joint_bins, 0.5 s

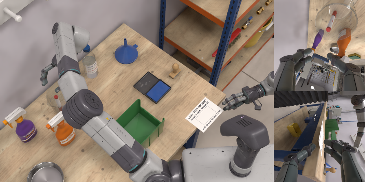R joints 44 48 -50 95 138 -75 -89, 465 -96 906, -33 93 -17, -5 16 99, 21, tips 0 -19 146, 12 20 146, -12 20 146. L joints -33 137 12 63 -82 103 -125, 488 650 1140, -48 55 -69, -50 -81 -31, 40, tips 0 29 146, 12 -28 147, -12 -28 147. Torso joints 255. Camera -355 321 2529, 50 -1 -87, -5 -100 -2

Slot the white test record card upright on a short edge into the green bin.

124 120 127 133 124 137 130 23 128 134 126 128 124 127 128 124 127 128 128 128 128 128 128 128 81 128 128 128 128 128 128 128 128 128 128
